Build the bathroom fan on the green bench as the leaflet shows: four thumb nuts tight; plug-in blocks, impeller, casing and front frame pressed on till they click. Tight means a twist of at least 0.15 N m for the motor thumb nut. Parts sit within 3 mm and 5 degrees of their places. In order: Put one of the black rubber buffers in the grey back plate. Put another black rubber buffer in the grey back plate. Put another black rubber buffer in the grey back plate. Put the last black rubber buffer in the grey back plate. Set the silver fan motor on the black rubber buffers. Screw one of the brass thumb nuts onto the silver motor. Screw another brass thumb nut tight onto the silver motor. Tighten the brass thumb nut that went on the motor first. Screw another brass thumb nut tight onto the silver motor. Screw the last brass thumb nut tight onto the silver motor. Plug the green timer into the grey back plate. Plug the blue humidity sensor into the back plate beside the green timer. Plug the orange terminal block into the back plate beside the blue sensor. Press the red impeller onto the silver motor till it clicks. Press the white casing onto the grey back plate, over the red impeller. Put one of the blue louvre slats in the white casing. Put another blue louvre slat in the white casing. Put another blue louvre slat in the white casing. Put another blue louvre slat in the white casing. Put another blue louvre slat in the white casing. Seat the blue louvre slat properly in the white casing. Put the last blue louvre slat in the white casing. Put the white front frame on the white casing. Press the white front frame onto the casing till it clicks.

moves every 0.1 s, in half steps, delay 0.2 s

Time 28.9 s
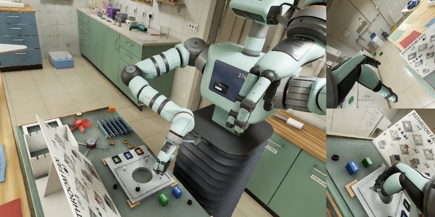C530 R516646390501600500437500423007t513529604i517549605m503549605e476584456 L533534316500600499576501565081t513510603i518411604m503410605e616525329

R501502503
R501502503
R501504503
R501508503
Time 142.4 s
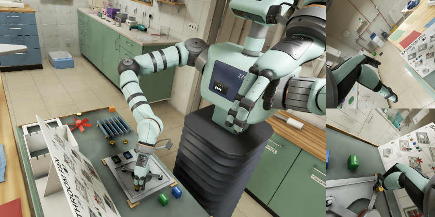C530 R497650375501600500476500403000t525557592i516532597m506537553e472579461 L533534316500600499576501565081t513510603i518411604m503410605e616525329

hold
Ri504482486
Rt493507495i504483486
R499496508t491499501i502491494m500500502
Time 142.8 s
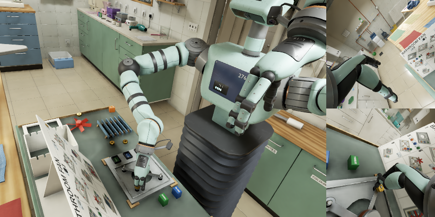C530 R497651375501600500476500403000t526557591i516533598m506537553e472579460 L533534315500600500576501565081t513510603i518411604m503410605e616526329

R496496509t490481509i498510504m500499506
Rt489467513i497524507
Rt490467512i497525507m500500507
Rt491471509i497528506
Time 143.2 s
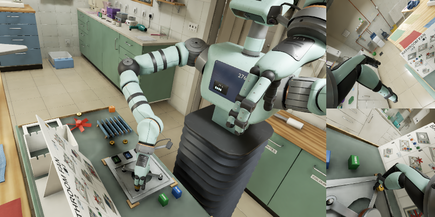C530 R497650375501600500476500403000t526556592i516534598m506537554e472579461 L533534316500600499576501565081t513510603i518411604m503410605e616526329

Rt491479505i497521505
Ri497521504
Rt497497500i497523504
R490500498t498499500i496526504
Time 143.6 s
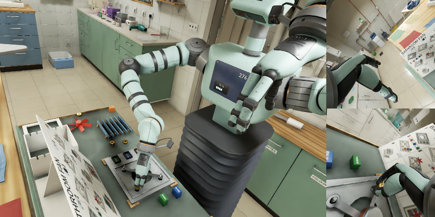C530 R498650376501600500476500403003t517525604i515544601m506537562e472579461 L534533316499600499576501565081t513510603i518411604m503410605e616526329

R490498498i496529504
R489482500502498501500i495531504
R494464504500490500500i499509500
R495448522500482500500i501491500
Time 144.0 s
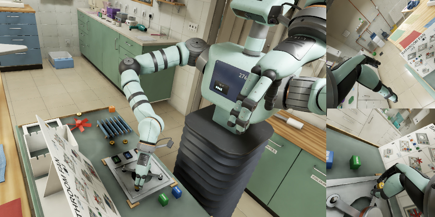C530 R497650376500600500476500403018t513519605i513561605m506537562e472579461 L533534316500600499576501565081t513510603i518411604m503410605e616526329

R493446541500474500500i502487500
R485464559500468500500
R478488575500464500500i501495500e481454559
R473502582500464500500
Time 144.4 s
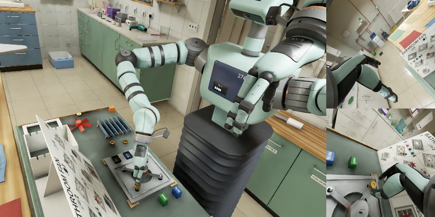C530 R495641380500600500488500401019t513519605i512564606m506537562e468570466 L533534315500600499576501565081t513510603i518411604m503410605e616526329

R470508583501464498500
R472508584501462498500
R474508585503462499500
R474506585502466501500e501472548
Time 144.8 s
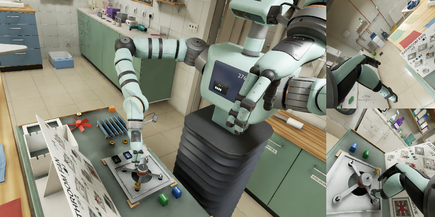C530 R489641396500600500515500401017t513519605i513560606m506537562e465561480 L533534316500600499576501565081t513510603i518411604m503410605e616526329

R475506583500466500500
R476508585501464498500
R473508586501462498500
R472508584500462500500
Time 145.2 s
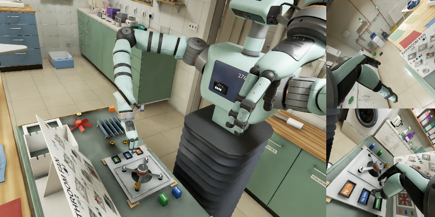C530 R483643414500600500541500409017t513519605i513560606m506537562e465556493 L533534316500600499576501565081t513510603i518411604m503410605e616526329

R475508581500464500500
R478514569503468499500
R485520554503472499500e505508518
R492524534500480500500
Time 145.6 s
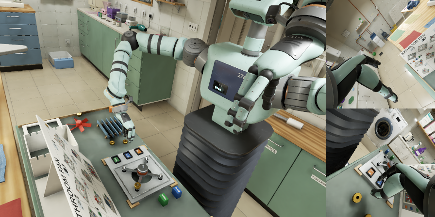C530 R477645432500600499564500424017t513519605i513560606m506537562e468562509 L533534316500600499576501565081t513510603i518411604m503410605e616526329

R497526516500488500500
R499520506502494501500
R501510503
hold
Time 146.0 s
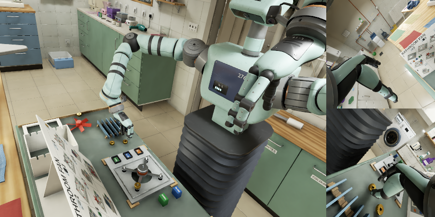C530 R475650440500600500576499435017t513519605i513560606m506537562e468565511 L533534316500600499576501565081t513510603i518411604m503410605e616526329

hold
hold
hold
hold
R501498498
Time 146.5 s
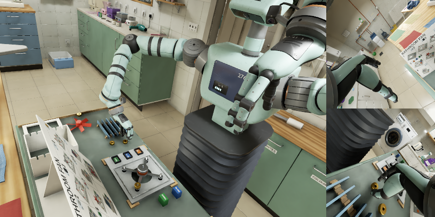C530 R474652440500600500576500435017t513519605i513560606m506537562e468566511 L533534316500600499576501565081t513510603i518411604m503410605e616526329

hold
hold
hold
R503506497500498500500t500497500i500504500
R505514493
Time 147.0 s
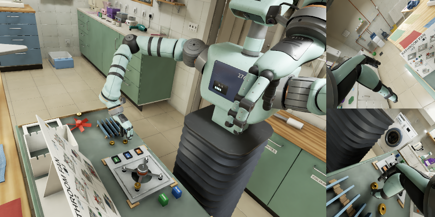C530 R474652440500600500576500435017t513519605i513560606m506537562e468566510 L533534316500600499576501565081t513510603i518411604m503410605e616526329

R504516495
R503514497
R502508501
R501502503
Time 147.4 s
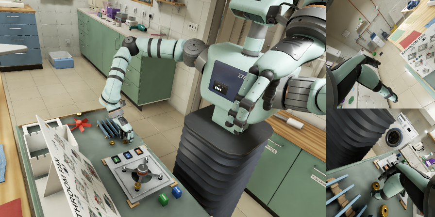C530 R475655439500600500577500436021t513516605i513563606m506537562e468568509 L533534316500600499576501565081t513510603i518411604m503410605e616526329

R502500501
hold
hold
hold
